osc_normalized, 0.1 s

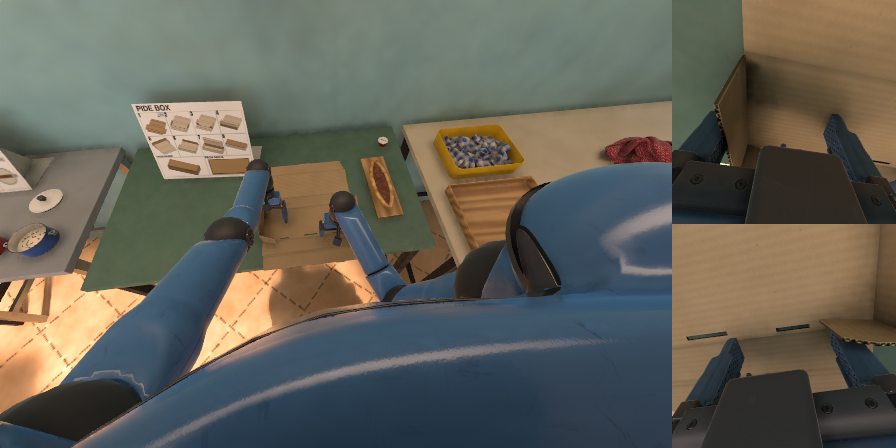R 457 -135 28, 11 7 -99, -18 -98 -9, 94. L 588 85 19, -29 8 -95, -20 -98 -3, 93. Base. Camera 87 -19 800, 46 -15 -88, -31 -95 0

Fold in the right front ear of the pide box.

[0.011, -0.008, -0.005, -0.016, 0.009, 0.001, -1.00, 0.000, 0.000, 0.000, 0.000, 0.000, 0.000, -1.00, 0.000, 0.000, 0.000]
